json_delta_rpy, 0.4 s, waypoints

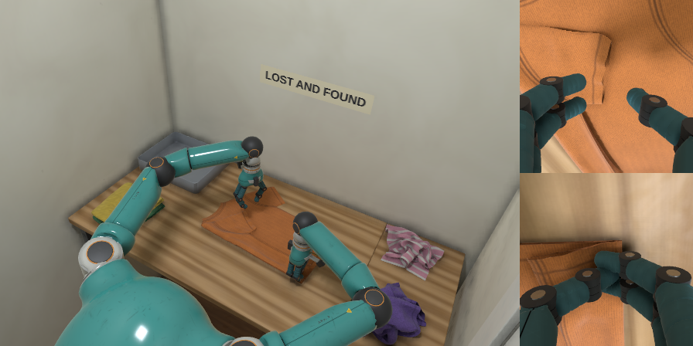R 522 -128 816, 0 -1 -100, -100 0 0, 0, tips 0 2 138, 12 -1 141, -12 -1 140. L 636 152 899, 0 0 -100, 91 -42 0, 35, tips 0 27 146, 12 -25 147, -12 -25 147. Base. Camera -229 -465 1885, 65 43 -63, 58 -81 4

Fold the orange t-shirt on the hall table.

{"right": {"position": {"x": -6.3, "y": -0.6, "z": 0.4}, "rotation": {"roll": 0.0, "pitch": 0.1, "yaw": 0.0}, "grip": 0.14, "thumb": {"thumb_x": 0.0, "thumb_y": -18.4, "thumb_z": 7.1}, "index": {"index_x": 0.0, "index_y": 16.4, "index_z": 5.8}, "middle": {"middle_x": 0.0, "middle_y": 24.5, "middle_z": 8.1}}, "left": {"thumb": {"thumb_x": 0.0, "thumb_y": -0.6, "thumb_z": -0.1}, "index": {"index_x": 0.0, "index_y": 0.2, "index_z": -0.1}, "middle": {"middle_x": 0.0, "middle_y": 0.6, "middle_z": -0.1}}, "base": {"forward": 0.0, "left": -0.1, "turn_left": 0.0}}
